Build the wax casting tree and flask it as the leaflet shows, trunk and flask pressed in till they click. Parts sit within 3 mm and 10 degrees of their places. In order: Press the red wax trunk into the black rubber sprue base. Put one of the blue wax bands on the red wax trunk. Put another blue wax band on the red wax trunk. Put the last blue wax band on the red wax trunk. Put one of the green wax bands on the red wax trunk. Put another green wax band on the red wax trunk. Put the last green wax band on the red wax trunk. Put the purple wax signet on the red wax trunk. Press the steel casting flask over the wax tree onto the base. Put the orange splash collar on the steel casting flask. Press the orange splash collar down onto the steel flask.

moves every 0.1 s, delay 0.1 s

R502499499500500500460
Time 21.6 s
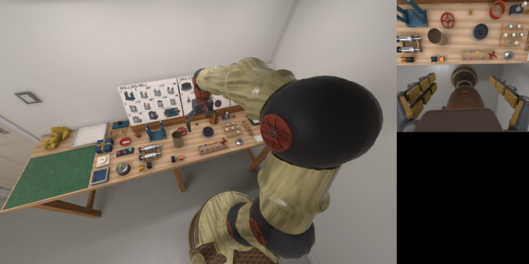C551 R509639369500600500596500530132e539530277

R508503502500502500460
R518509507500504500460
R530517513500508500500
R539523518500512500460
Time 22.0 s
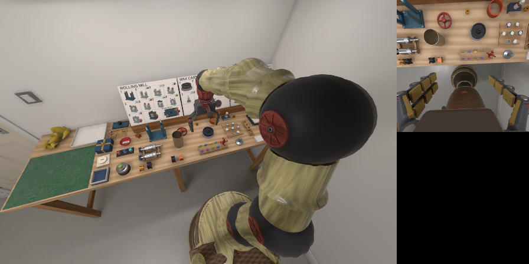C551 R513641372500600500597500526125e539531279

R544526519500515500460
R546527518501516500460
R546529517501516499460
R545529517501515499465
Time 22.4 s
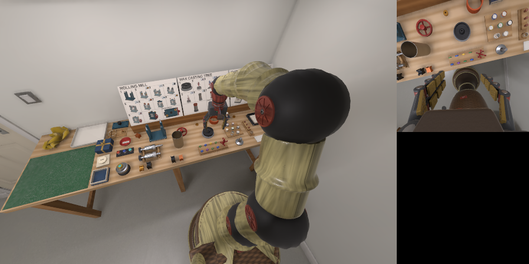C551 R530653379499600500600501505092e541533286

R542532518501516499500
R541535519501516499500
R536536516501514499500
R531536512501510499500
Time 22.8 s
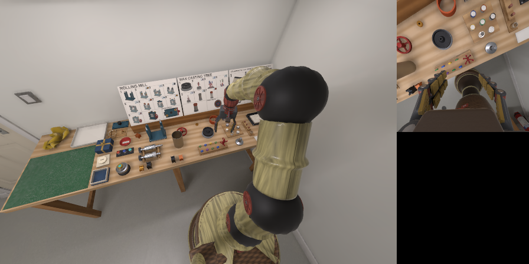C551 R547667387499600500599500483082e545538299

R521533507501506499500
R510527503
R502518501
hold
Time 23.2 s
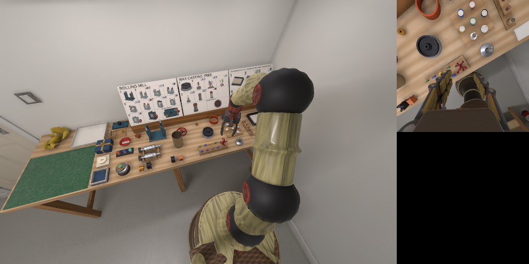C551 R554680389500600500597500475060e548543308

R499500499
hold
hold
R500498499
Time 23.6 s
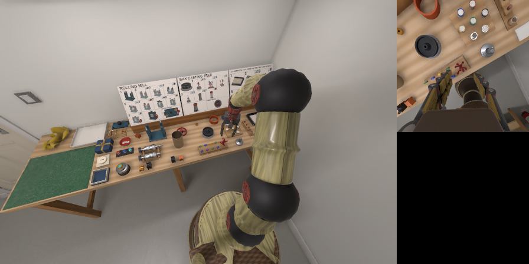C551 R554681390500600500597500476060e548544310

hold
R500497498
hold
R500497498
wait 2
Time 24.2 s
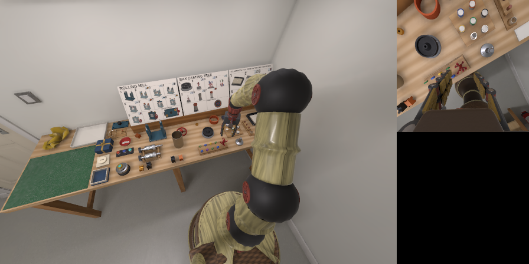C551 R554681389500600500597500476060e548544309

R498512500
R497526500
R497537500
R499538500
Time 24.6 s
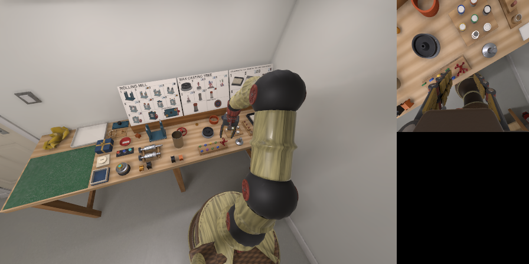C551 R554688390500600500597500476060e548546313

R500532500
R500523499
R500511499
hold
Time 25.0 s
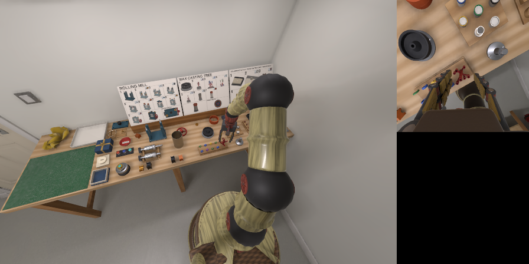C551 R553701390500600500597500476060e549552320

hold
R500498499500500500476
hold
hold
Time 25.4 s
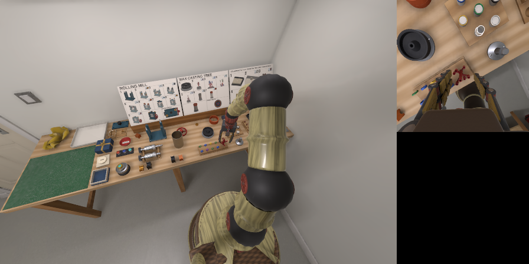C551 R554701390500600500597500476060e549553321

hold
hold
hold
hold
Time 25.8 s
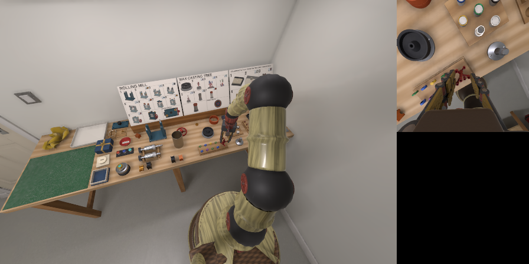C551 R554701390500600500597500476040e549553321

hold
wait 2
R499487499
R497476502
R489470511
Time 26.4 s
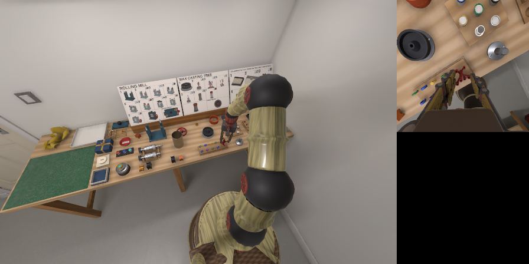C551 R553700390500600500597500476040e549552320

R479474521
R469480533
R464486539
R462489540
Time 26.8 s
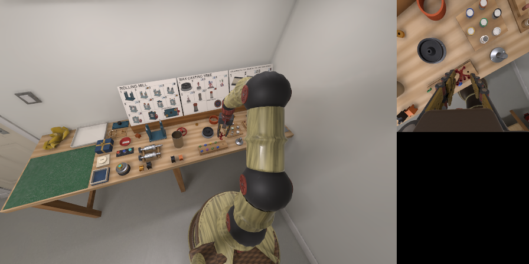C551 R546690399501600500597499476040e545551321

R463491538501500501500
R466494534
R472499529
R481506519
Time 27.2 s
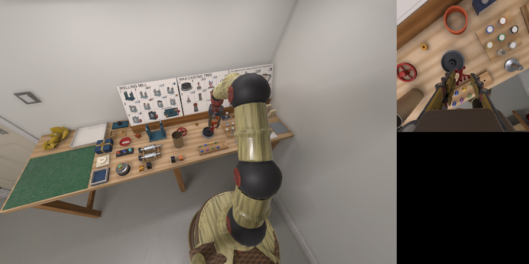C551 R531686414501600500597499476040e539557328

R490510509
R497507502
R500502499
hold
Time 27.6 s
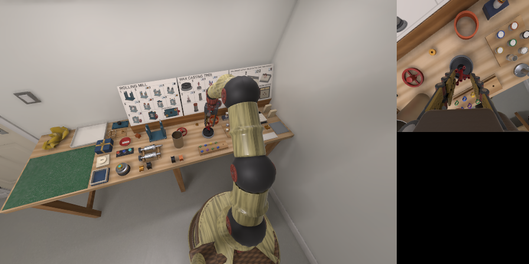C551 R526690420500600500597500476040e536561333

hold
hold
R499501500500500499500
R499503499500500498500
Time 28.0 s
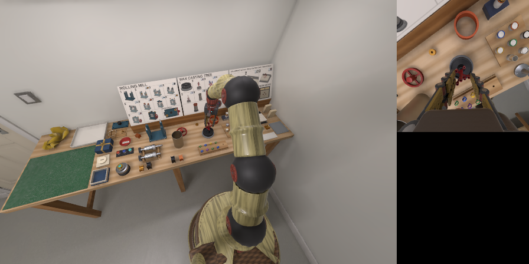C551 R526690420500600500597500476040e536561333

R499505499
R500505499
R500504499
R500504499
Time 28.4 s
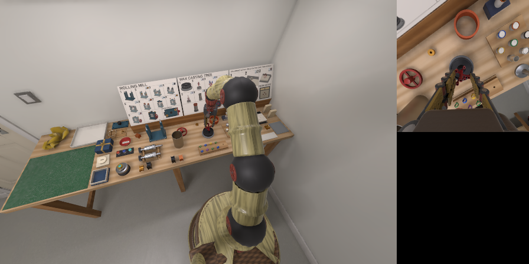C551 R525692420502600500597498476040e535562334

R500505499
R500506499
R500506499
R500503498
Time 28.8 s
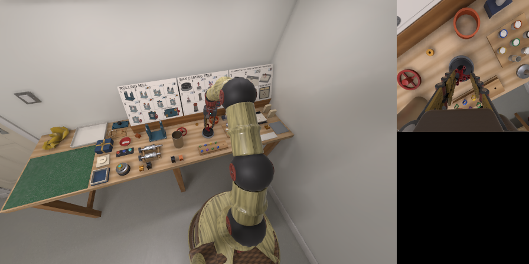C551 R525695420502600500597498475040e535564336

R500502498
hold
hold
R500499499
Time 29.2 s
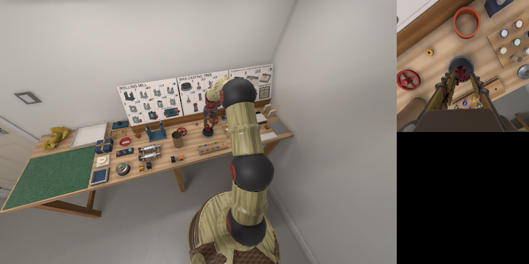C551 R525696420502600501597499476040e535564336

hold
hold
hold
R500498499
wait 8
R500498499500500500516
hold
hold
hold
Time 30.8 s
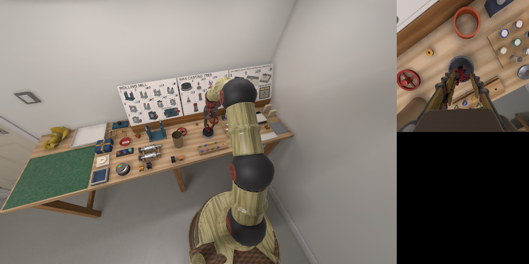C551 R525696420501600500597499476040e535564335

hold
hold
hold
hold
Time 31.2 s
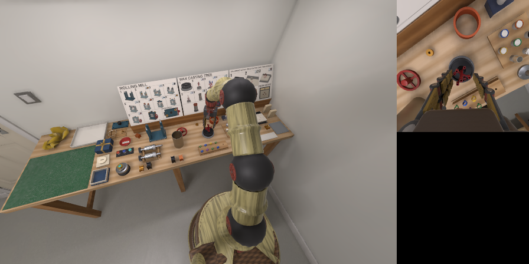C551 R525696420502600500597499476056e535564335

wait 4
R500493499500500500466
R500484499
R501477495500503500500
R504476487500509500500
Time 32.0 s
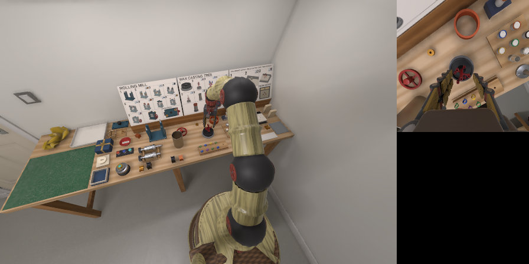C551 R525692420502600500597499475054e535563334

R506483476500517500500
R506492464500525500500
R506503456500530500500
R509509455500532500500
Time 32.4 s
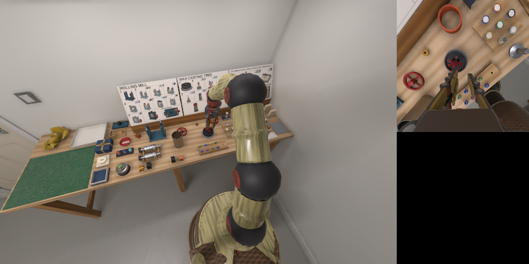C551 R527687409502600500587499450022e536556326

R515513457500533501500
R520514460500533501500
R523515463500532501500
R524517466499530500500
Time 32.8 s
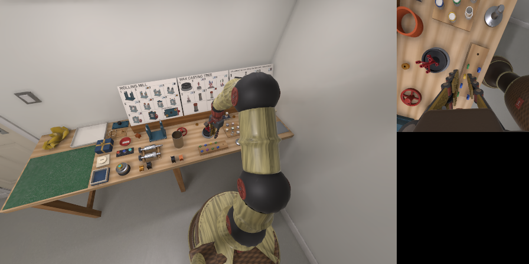C551 R533693393501600501555500416022e539550318

R520518471499524500500
R513518479500515500500
R506512488500507500500
hold
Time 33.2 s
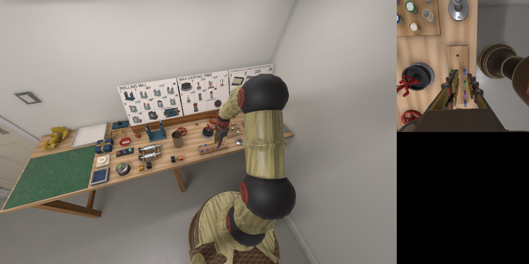C551 R540700383500600500529500404022e542550315

hold
R501498499
hold
R500503499
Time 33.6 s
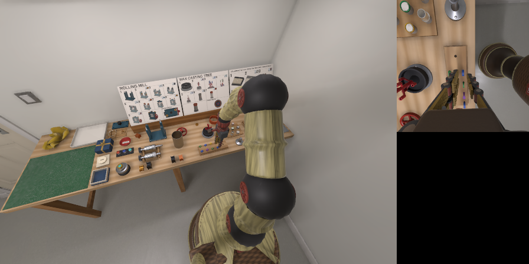C551 R541701382500600500527500404022e543550316

R499511499
R499516499
R500515499
R500510499
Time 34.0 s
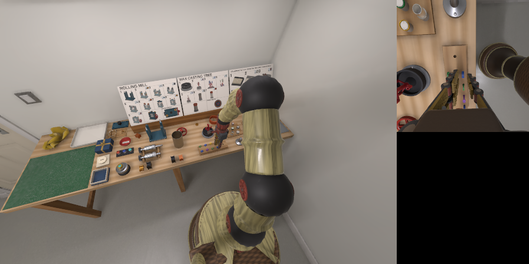C551 R540706382500600500527499404022e543553318

R500504499
hold
hold
R500499499500500500478
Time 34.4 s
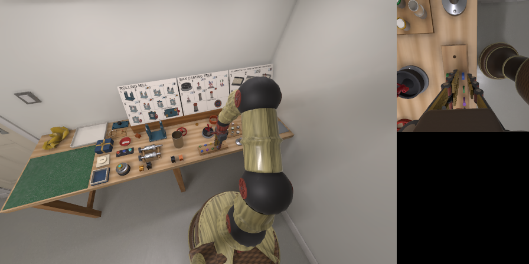C551 R540709382500600500527500404022e543554320

hold
hold
hold
hold
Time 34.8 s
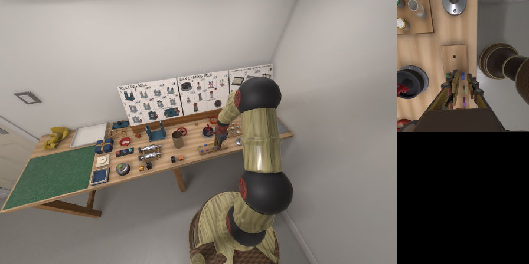C551 R540709382500600500527499404022e542554320

hold
hold
hold
hold
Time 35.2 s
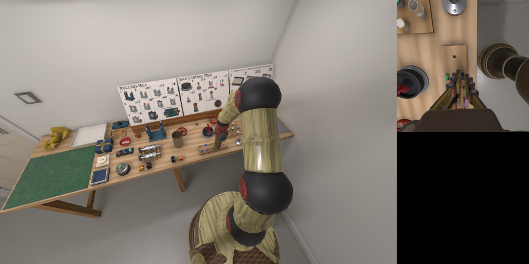C551 R540709382500600500527500404007e542554320

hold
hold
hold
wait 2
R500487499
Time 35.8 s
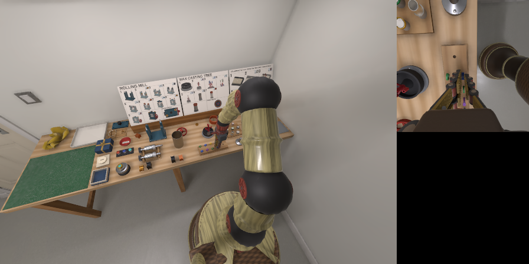C551 R540709382500600500527500404006e542554320

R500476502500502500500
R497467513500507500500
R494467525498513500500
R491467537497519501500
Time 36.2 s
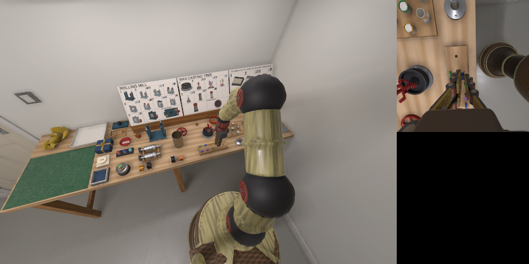C551 R540703383500600500525500403007e542551317

R491470542496524501500
R491472544496527501500
R491473544496528501500
R491475544497528502500
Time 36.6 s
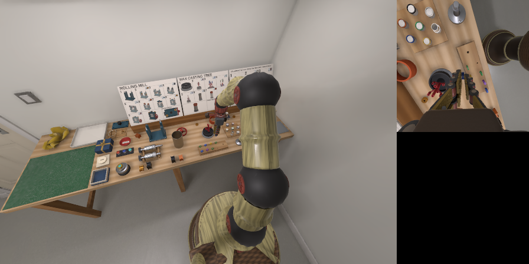C551 R536689400499600495492495400007e542553322

R491477544497528502500
R490485542497527501500
R489494538496527501500
R489509527497524501500
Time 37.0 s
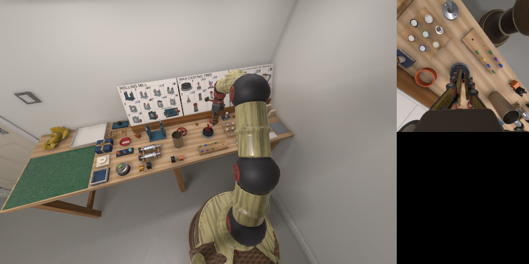C551 R533680419494599490454489412006e541560333

R492519516498519501500
R495523505500511501500
R497519499501505500500
R498511497501501500500
